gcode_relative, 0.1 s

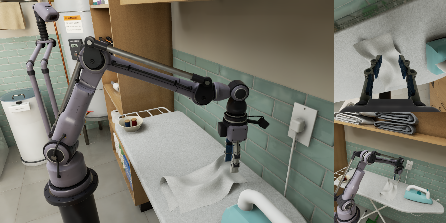R 479 -215 969, 0 0 -100, -34 -94 0, 46. Camera 72 -685 1426, 35 84 -42, 92 -40 -4

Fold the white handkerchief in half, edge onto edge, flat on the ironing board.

G91 G1 X-16.9 Y-1.8 Z12.2 A0.0 B0.0 C2.6 S45.6
